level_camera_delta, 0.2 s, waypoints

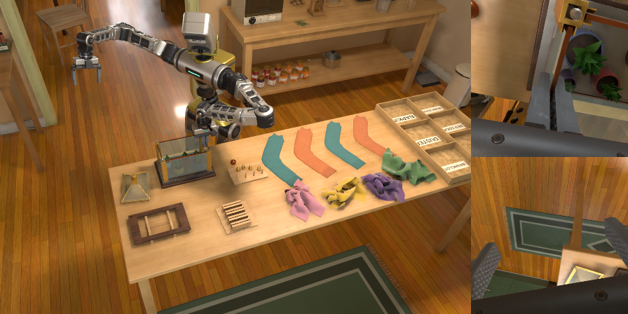R -719 1133 1703, -10 96 -27, 78 24 57, 110. L -113 1307 1439, 0 100 -1, -94 0 -34, 3. Base. Camera 1449, 2 69 72, 100 -3 0

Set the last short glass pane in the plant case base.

R500500500500500500500 L500506500500500500497 B500500500
